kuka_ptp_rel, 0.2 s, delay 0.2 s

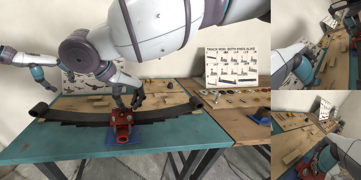R joints 159 18 -108 116 102 -106 159, 601 -3 121, 0 0 -100, 35 -94 0, 24, tips 22 35 153, 34 80 155, 9 80 154. L joints -22 106 70 110 117 -46 -20, 719 298 169, 17 -20 -97, -63 73 -26, 57, tips 21 -19 153, 30 -97 155, 6 -96 155. Torso joints 269. Base. Head -4 31. Camera 271 -6 390, 85 -6 -52, -7 -100 0

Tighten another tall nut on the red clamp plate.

R: PTP_REL {A1 0.45, A2 3.42, A3 1.17, A4 5.17, A5 -8.57, A6 3.96, A7 -13.82}
R: GRIP(24.5)
R: SET_thumb({thumb_x 0.6, thumb_y 1.5, thumb_z 0.6})
L: PTP_REL {A1 0.14, A2 0.02, A3 0.02, A4 0.15, A5 -0.17, A6 -0.05, A7 0.27}
L: GRIP(56.7)
